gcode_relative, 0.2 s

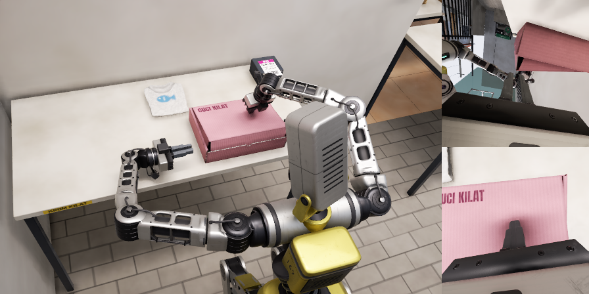R 588 -29 112, 33 6 -94, 18 -98 0, 0. L 447 257 109, 6 -100 -1, 100 6 -1, 10. Base. Camera -400 495 1196, 59 -25 -77, -28 -95 9

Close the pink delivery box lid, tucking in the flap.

T2 G91 G1 X0.2 Y-0.5 Z-0.5
